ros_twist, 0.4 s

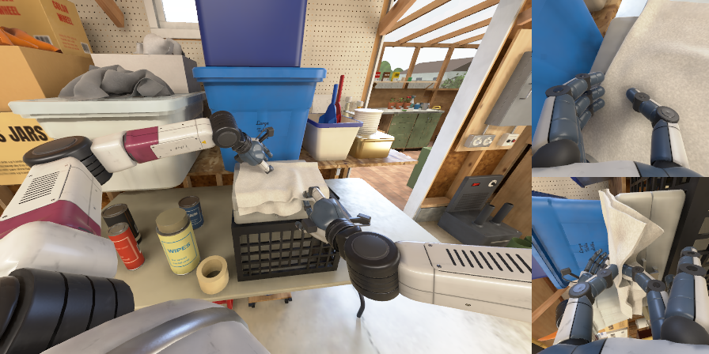R 508 214 1137, 63 75 -18, -11 -13 -98, 0, tips 0 -11 146, 23 89 140, 0 7 148, -23 78 145. L 594 415 1157, 74 -4 -67, -41 -82 -40, 31, tips 0 18 145, 23 -31 146, 0 -31 147, -23 -31 146. Head 38 28. Camera 125 57 1419, 69 55 -47, 62 -79 0

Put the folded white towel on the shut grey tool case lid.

right_twist: {linear: {x: 0.000, y: 0.000, z: 0.005}, angular: {x: 0.00, y: 0.00, z: 0.00}}
right_gripper: {position: 0.000}
right_thumb: {thumb_x: 0.000, thumb_y: -0.044, thumb_z: 0.024}
right_index: {index_x: 0.000, index_y: 0.014, index_z: -0.009}
right_middle: {middle_x: 0.000, middle_y: 0.056, middle_z: 0.045}
right_ring: {ring_x: 0.000, ring_y: 0.027, ring_z: -0.015}
left_twist: {linear: {x: -0.001, y: 0.000, z: -0.002}, angular: {x: 0.00, y: 0.00, z: 0.00}}
left_gripper: {position: 0.031}
left_thumb: {thumb_x: 0.000, thumb_y: 0.000, thumb_z: 0.000}
left_index: {index_x: 0.000, index_y: 0.000, index_z: 0.000}
left_middle: {middle_x: 0.000, middle_y: 0.000, middle_z: 0.000}
left_ring: {ring_x: 0.000, ring_y: 0.000, ring_z: 0.000}
head: {pan: 0.00, tilt: 0.00}
